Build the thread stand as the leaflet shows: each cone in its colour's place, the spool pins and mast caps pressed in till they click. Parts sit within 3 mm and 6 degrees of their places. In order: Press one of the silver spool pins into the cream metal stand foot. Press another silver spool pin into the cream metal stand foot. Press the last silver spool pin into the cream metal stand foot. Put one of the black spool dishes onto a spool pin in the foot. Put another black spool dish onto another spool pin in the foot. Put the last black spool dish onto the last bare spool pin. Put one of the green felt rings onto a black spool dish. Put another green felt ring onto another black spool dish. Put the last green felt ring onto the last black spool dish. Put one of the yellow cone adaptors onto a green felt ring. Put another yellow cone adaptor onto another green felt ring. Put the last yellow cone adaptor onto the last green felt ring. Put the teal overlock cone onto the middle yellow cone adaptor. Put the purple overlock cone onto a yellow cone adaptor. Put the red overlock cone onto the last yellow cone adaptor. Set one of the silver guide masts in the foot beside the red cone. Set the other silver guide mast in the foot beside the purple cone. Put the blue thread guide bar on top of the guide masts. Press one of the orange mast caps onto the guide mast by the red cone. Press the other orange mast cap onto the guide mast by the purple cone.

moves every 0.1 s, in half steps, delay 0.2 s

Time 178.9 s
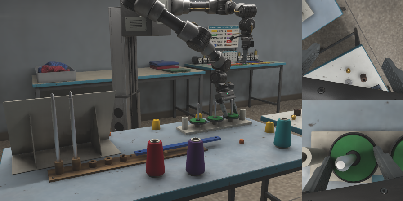C514 R608620628527589463419500441071e560518616 L643554692500600500534500594110e618468744

hold
hold
hold
R500480498500500500496
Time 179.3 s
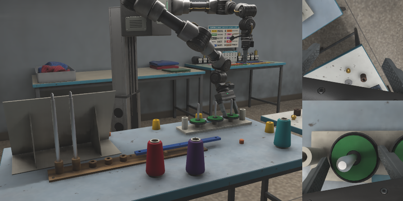C514 R608620628527589463419500441085e560518616 L643554692500600500534500594110e618468744

R500456498
R500430500
R498412500500500500496
R498406500
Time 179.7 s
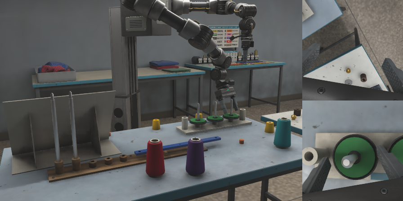C514 R608612628527589463419500441081e563513611 L643554692500600500534500594110e618468744

R498408500500500502496e527438479
R490422504501494504500e528430487
R483440505501488506496e521440482
R477468506504480510500
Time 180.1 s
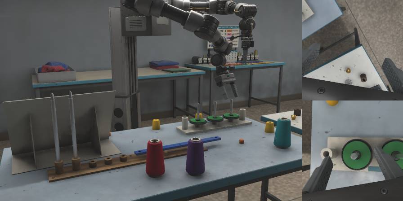C514 R607592628528589465421501439073e569500604 L643554692500600500534500594110e618468744

R475488510504474513496
R472498513504470513500
R466502516506468513495
R464502516506468513500
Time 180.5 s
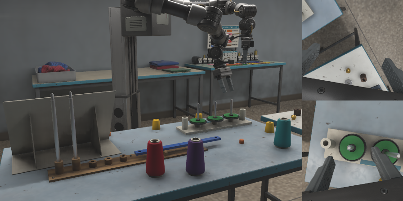C514 R601588630526592472433497425065e570495599 L643554692500600500534500594110e618468744

R466500516506470513500
R466498516506470513500
R466500514506468513500
R466500516508468513500
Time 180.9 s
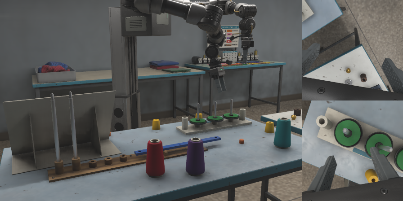C514 R594588634522596482453495412060e569494593 L643554692500600500534500594110e618468744

R466500514506470513500
R466502514506470513500
R468504514506468513500
R469506511506468513500
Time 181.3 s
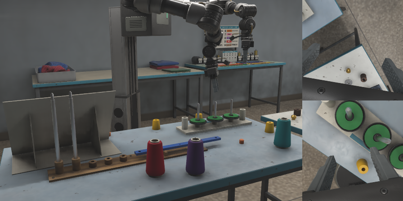C514 R586588637516598492476496403060e568494589 L643554692500600500534500594110e618468744

R469508509506470513500
R461518511506470511500
R449528509504470511500e495514497
R442548506502470512500
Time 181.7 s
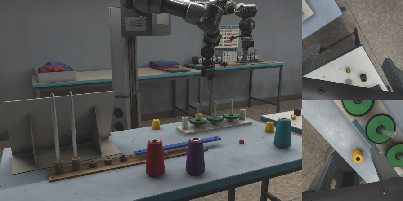C514 R578592640507600500503499400060e567495586 L643554692500600500534500594110e618468744

R441568502500472510500
R453582496499478508500
R468586491499486504500
R485572495
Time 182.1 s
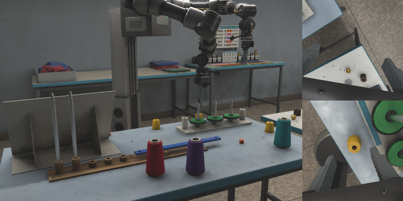C514 R568605640501600500520500402060e564504587 L643554692500600500534500594110e618468744

R496550501
R500524502
hold
hold
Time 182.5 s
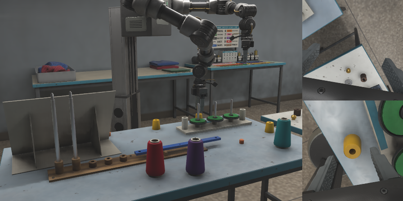C514 R566616639500600500522500403060e561512589 L643554692500600500534500594110e618468744

hold
hold
R500508500
R500518502
R496526503
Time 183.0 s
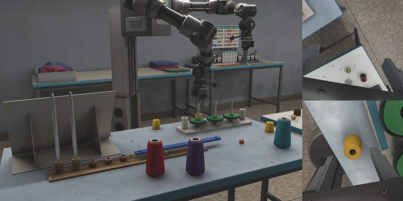C514 R566617640500600500522500403060e560512589 L643554692500600500534500594110e618468744

R494528499
R493530497
R495530497
R498524498
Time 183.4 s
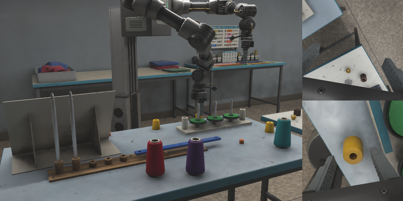C514 R565623640500600500522500402060e558516590 L643554692500600500534500594110e618468744

R500516502
hold
R498502500
hold
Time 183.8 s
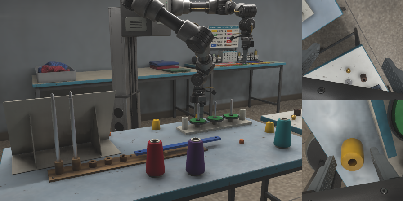C514 R565627640500600500522500403060e557519592 L643554692500600500534500594110e618468744

hold
R500500500
hold
R500500500500500500493
hold
